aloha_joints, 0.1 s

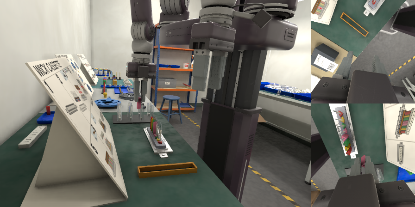R joints -25 38 42 114 2 -14 -47, 269 -92 140, 0 -1 -100, 94 -34 1, 13. L joints 1 1 59 117 -2 3 -84, 267 192 232, 0 0 -100, -100 -8 0, 50. Torso joints 893. Base. Camera 607 459 284, -58 -78 -24, -81 58 6
[0.011, 0.014, 1.033, 2.042, -0.036, 0.051, -1.464, 0.53, -0.443, 0.663, 0.736, 1.985, 0.037, -0.244, -0.820, 0.14, 0.893, 0.000, 0.000, 0.000]

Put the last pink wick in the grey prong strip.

[0.011, 0.014, 1.032, 2.043, -0.031, 0.050, -1.468, 0.53, -0.617, 0.680, 0.710, 1.943, 0.003, -0.191, -0.605, 0.10, 0.893, 0.000, 0.000, 0.000]
